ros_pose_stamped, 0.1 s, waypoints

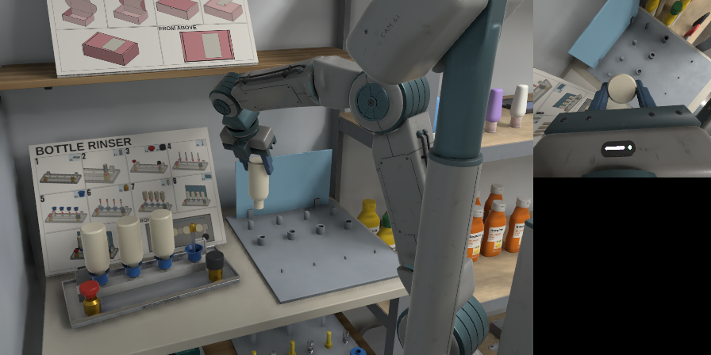R 570 131 214, 34 -37 -86, -74 -68 0, 47. Base. Camera -457 497 633, 87 -33 -38, -35 -94 0
pose: {position: {x: 0.5700, y: 0.1308, z: 0.2136}, orientation: {x: 0.884, y: -0.388, z: 0.240, w: 0.104}}
gripper: {position: 0.0467}
base: {forward: 0.0000, left: 0.0000, turn_left: 0.000}

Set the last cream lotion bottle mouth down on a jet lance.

pose: {position: {x: 0.5554, y: 0.1782, z: 0.2249}, orientation: {x: 0.882, y: -0.393, z: 0.238, w: 0.105}}
gripper: {position: 0.0367}
